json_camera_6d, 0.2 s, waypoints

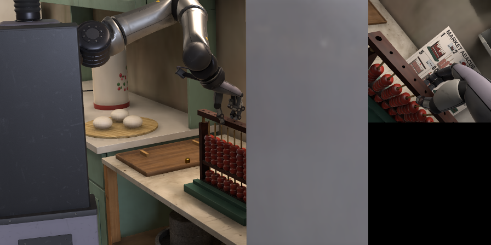R 113 -9 1585, 3 96 26, 85 -17 50, 18, tips 13 24 104, 20 55 105, 5 54 105, -8 37 47. Base. Camera 628, -3 -97 -25
{"arm": {"position": [0.113, -0.009, 1.585], "rotation": [-0.523, -0.206, 0.827, 0.852, -0.165, 0.498], "gripper": 0.018, "thumb": [0.013, 0.024, 0.104], "index": [0.020, 0.055, 0.105], "middle": [0.005, 0.054, 0.105], "ring": [-0.008, 0.037, 0.047]}, "base": [0.000, 0.000, 0.000]}

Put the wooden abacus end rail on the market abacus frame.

{"arm": {"position": [0.113, -0.007, 1.585], "rotation": [-0.513, -0.205, 0.833, 0.858, -0.161, 0.488], "gripper": 0.004, "thumb": [0.015, 0.045, 0.097], "index": [0.019, 0.044, 0.101], "middle": [0.004, 0.043, 0.100], "ring": [-0.008, 0.035, 0.047]}, "base": [0.000, -0.001, 0.000]}
